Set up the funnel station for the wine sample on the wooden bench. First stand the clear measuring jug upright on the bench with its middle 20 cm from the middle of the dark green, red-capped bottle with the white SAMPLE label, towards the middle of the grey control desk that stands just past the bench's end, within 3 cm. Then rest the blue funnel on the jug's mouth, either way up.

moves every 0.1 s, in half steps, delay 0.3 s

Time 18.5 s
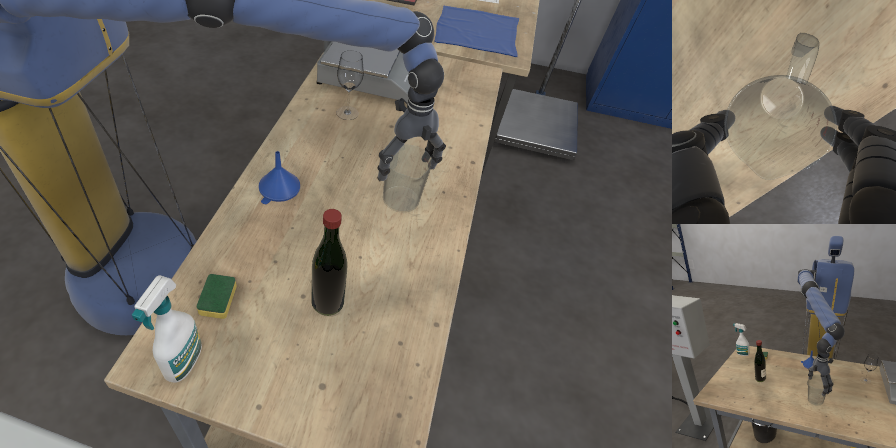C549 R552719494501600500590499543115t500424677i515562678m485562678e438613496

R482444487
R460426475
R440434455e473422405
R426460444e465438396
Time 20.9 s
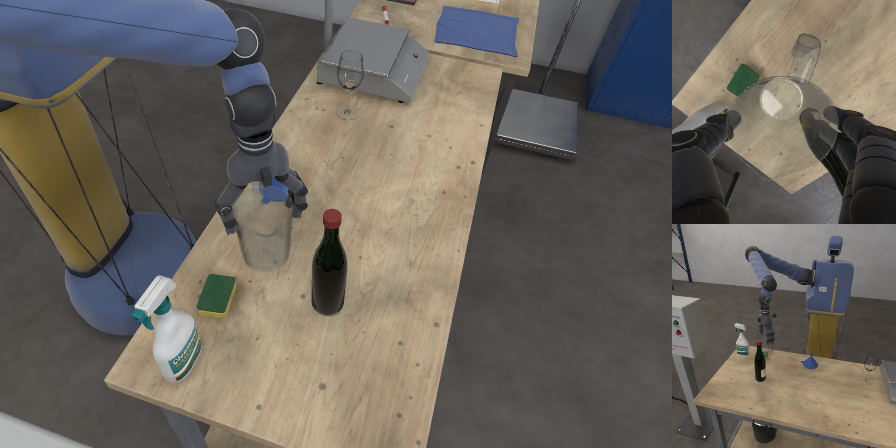C549 R467686416501600500590499544108t500432676i515561678m485562678e361568399

R535550394e551546508
R540556397e564552515
R540558397e569564515
R539562406e565588508
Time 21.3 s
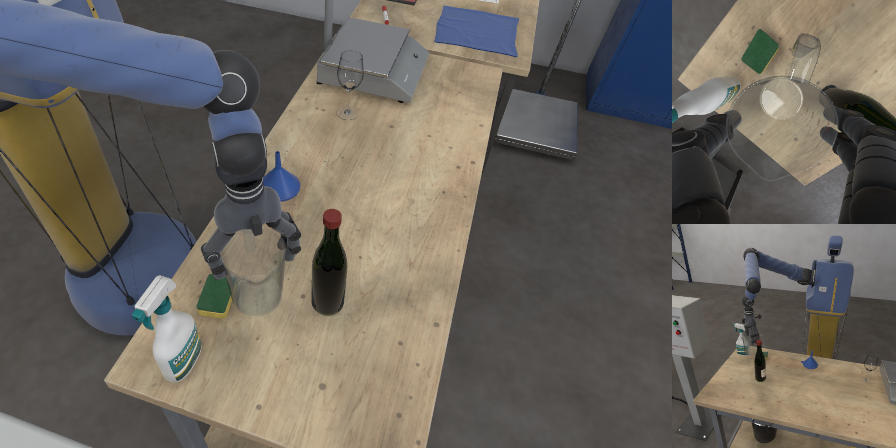C549 R466691391500600501590499543108t500432676i515561678m485562678e360572397

R531566423e558604504
R520562455e544590504
R510546482e528564503
R504520499
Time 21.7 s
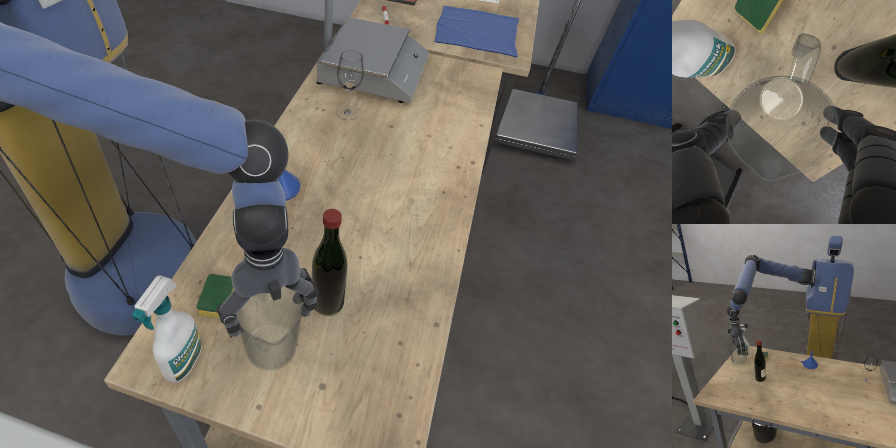C549 R474702371499600501590500543108t500432676i515561678m485562678e372584399

hold
hold
hold
hold
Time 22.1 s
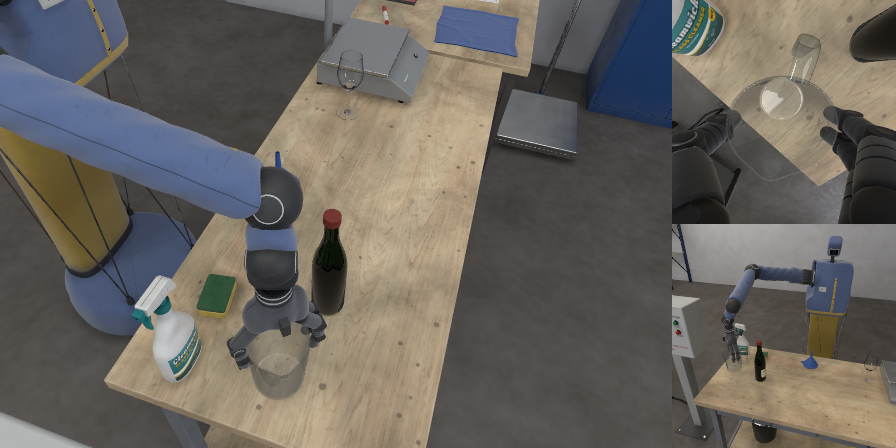C549 R478714362500600501590500543107t500432676i515561678m485562678e377597399

hold
R497494506
hold
hold
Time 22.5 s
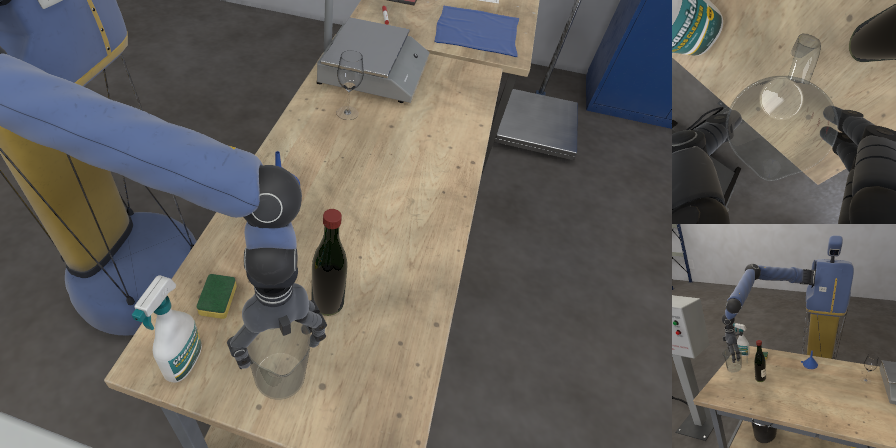C549 R478714362500600500590500543107t500432676i515561678m485562678e377597399

hold
hold
R499498504
R499508504
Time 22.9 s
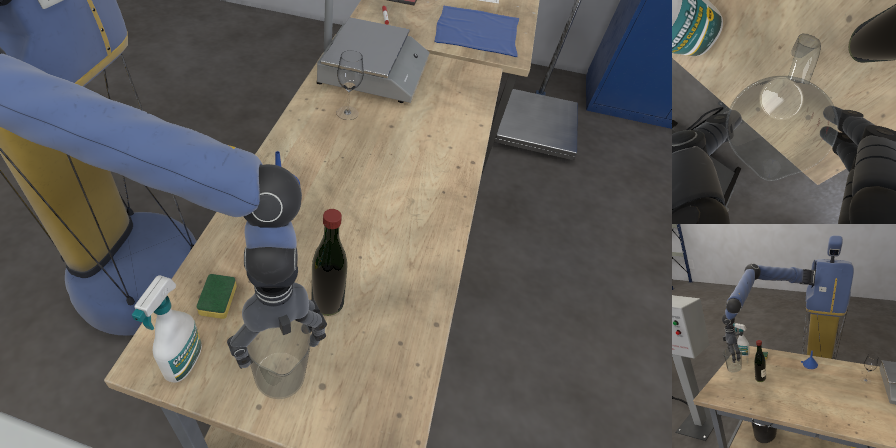C549 R478714362500600500590500543107t500432676i515561678m485562678e376596398

R499520504
R499524504
R499520504t500515501i500485500m500485500
R499508504t500505500i500495500m500495500
